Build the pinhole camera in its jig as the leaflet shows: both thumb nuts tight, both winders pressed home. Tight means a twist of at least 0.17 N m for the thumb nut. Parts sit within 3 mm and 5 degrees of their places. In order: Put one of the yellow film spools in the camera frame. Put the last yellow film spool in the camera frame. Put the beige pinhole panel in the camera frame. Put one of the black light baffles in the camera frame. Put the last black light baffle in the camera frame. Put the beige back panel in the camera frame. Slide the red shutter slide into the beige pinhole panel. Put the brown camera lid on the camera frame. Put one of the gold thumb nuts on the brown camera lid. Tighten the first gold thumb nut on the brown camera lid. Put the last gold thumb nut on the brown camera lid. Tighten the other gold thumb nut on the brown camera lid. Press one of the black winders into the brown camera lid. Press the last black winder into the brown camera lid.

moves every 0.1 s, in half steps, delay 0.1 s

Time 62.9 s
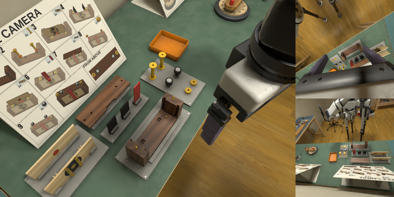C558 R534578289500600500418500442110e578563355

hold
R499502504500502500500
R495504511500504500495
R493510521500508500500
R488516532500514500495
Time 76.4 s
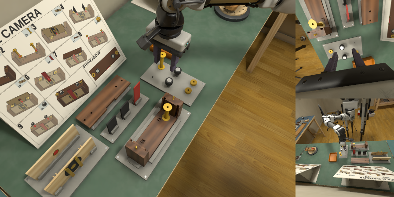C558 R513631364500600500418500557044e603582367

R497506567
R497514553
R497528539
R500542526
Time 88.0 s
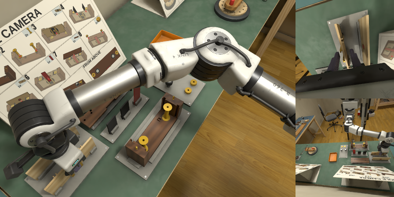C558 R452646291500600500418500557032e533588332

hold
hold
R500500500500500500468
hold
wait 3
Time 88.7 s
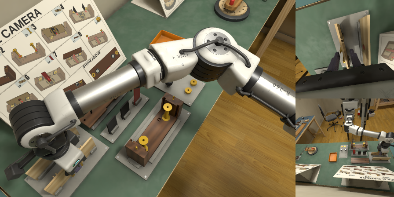C558 R452647291500600500418500557018e533589332

hold
hold
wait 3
R498492500
R498482500
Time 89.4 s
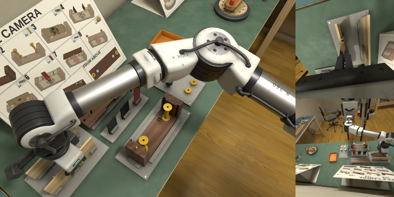C558 R452647291500600500418500557004e533589332

R498468500
R498460500
R496448501
R498440502
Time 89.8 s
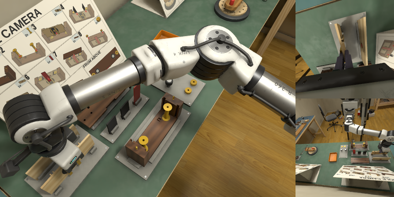C558 R452641291500600500418500557004e533586331

R500432502
R504434501
R517438504
R534448512
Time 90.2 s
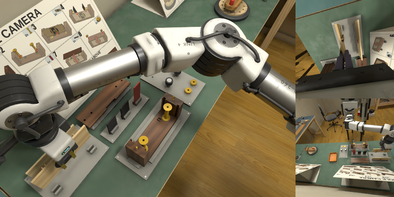C558 R452628292500600500418500557004e534580329

R549466518
R558482523
R570494525
R579498530
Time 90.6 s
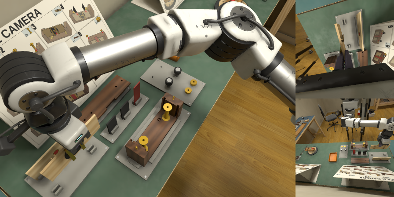C558 R461620295500600501418499557004e541575335

R587498535
R592498538
R598500537
R600502537
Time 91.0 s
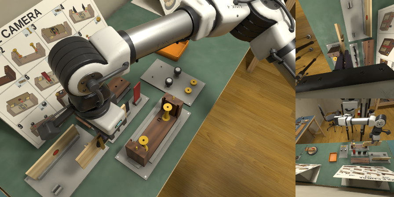C558 R478620302500600501418499557004e555573348

R596500536
R588498537
R577498532
R566500527
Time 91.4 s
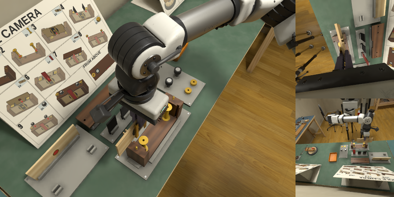C558 R498620309500600501418499557004e574572358

R551504521
R540508515
R528518510
R515526506
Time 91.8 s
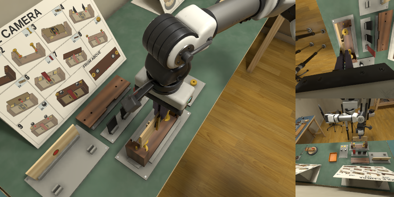C558 R509620314500600500418500557004e585573362

R504526503
R500520500
R500510498
hold
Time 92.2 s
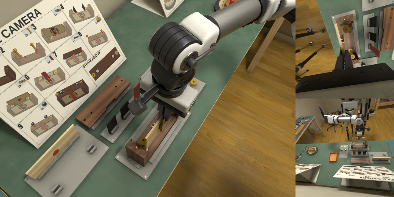C558 R511626315500600500418500557004e587576363

R500500500
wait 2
R500502500
R500504500
R500506500
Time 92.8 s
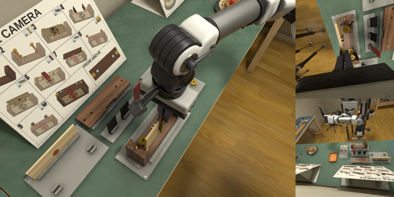C558 R511626315500600500418500557004e587576363

R502508498500502500500
R502508498
hold
R500504500
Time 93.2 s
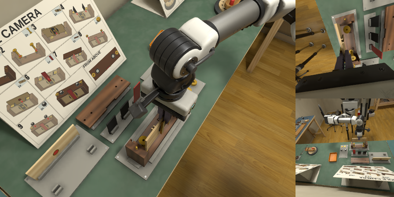C558 R511628314500600500418500557004e587576363

R498504500
R500504500
hold
R500500500
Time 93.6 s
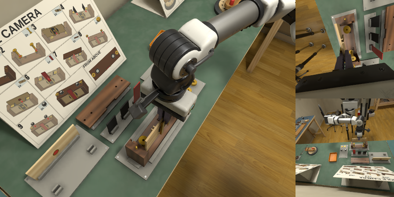C558 R511628314500600500418500557004e587577363

hold
R500500500
R500506500
R500514500
R500522500
R500528500
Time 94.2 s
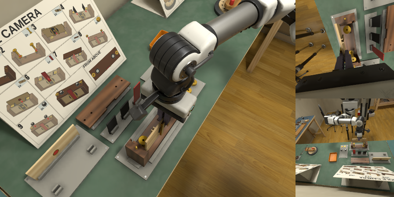C558 R511630314500600500418500557004e587577364

R500530502
R502530500
R502530500
R502528500
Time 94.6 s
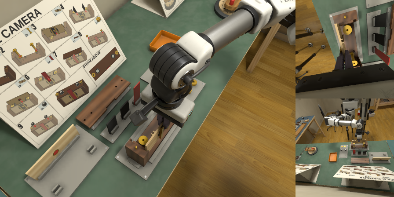C558 R511637314500600500418500557004e587580365

R500526500
R500526500
R500520500e497518504
R500514498
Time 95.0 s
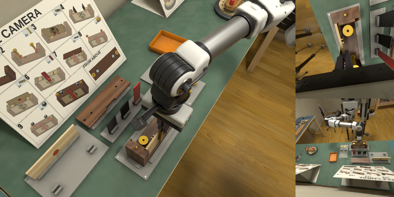C558 R511642314500600500418500557004e586582365

R500510498
R500508500
hold
hold
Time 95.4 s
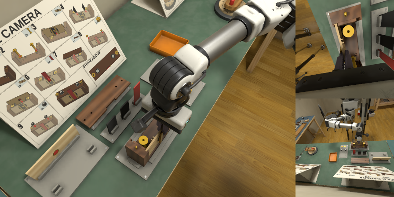C558 R511644314500600500418500557004e586585366

hold
R500500500500500500516
hold
hold
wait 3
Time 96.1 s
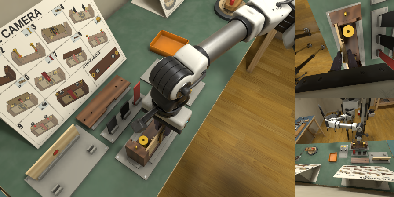C558 R511644314500600500418500557020e586585366

hold
hold
R500492500
R500484498
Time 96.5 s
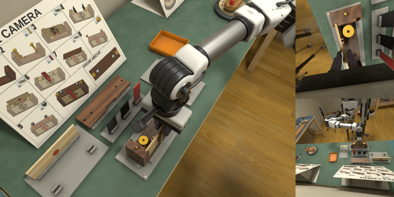C558 R511644314500600500418500557020e586585366

R500470498
R500460500
R495456505
R487462510
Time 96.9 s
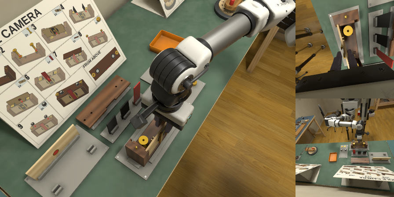C558 R511637314500600500418500557020e586582365

R476474515
R467488523500500500505
R456498530
R447504537500500500503
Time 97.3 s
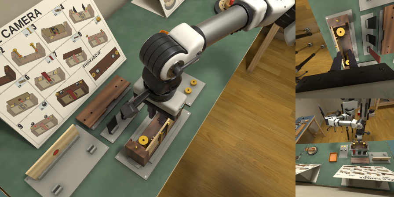C558 R506633318500600500418500557020e584580364

R437506545
R434508547
R437506543
R448506535
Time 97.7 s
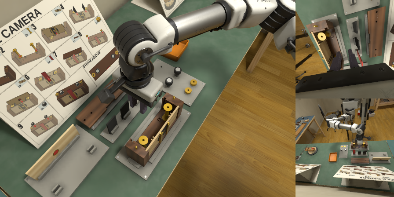C558 R493634327501600500418501557023e577582362

R459512528
R466520521500498502504
R478530513
R489536506
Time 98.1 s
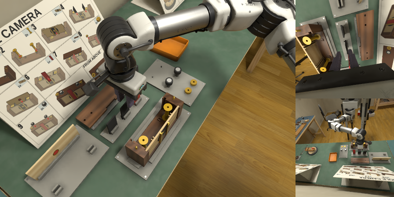C558 R485637332500600500418500557023e571584361

R496530503
R500520502500500500497
R500510500
hold
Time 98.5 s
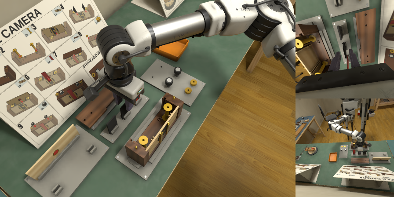C558 R484643333500600500418500557027e570587361

hold
hold
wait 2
R500498500500500500476
hold
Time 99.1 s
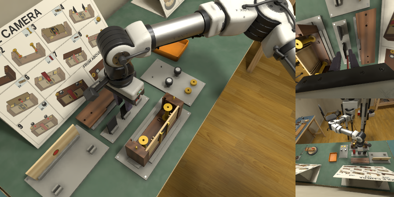C558 R484643333500600500418500557017e570587361

R500500500
hold
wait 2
R500492502
R500484502
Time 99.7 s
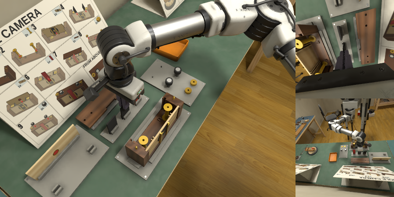C558 R484643333500600500418500557002e570587361

R500472500500504500500
R502464498500506500500
R500458498502514500500
R500456500502520500500
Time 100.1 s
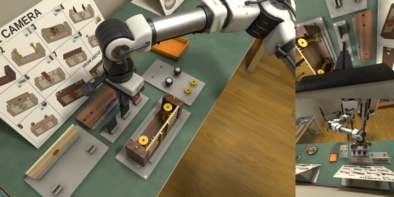C558 R484636333500600500419500559002e570583360

R500452500500526500500
R500450502500528500500
R500452502500526500500
R502458502500524500500
